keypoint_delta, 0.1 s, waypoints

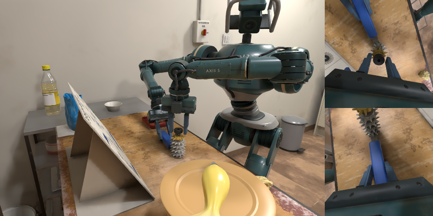R 12 397 800, 21 77 -61, -94 0 -33, 34. L 55 308 675, 0 100 0, 96 0 -29, 40. Base. Camera 414, 0 32 95, 100 0 0

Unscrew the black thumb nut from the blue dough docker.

R500499500468501489532501511 L500500500468500463532500537 B500500500
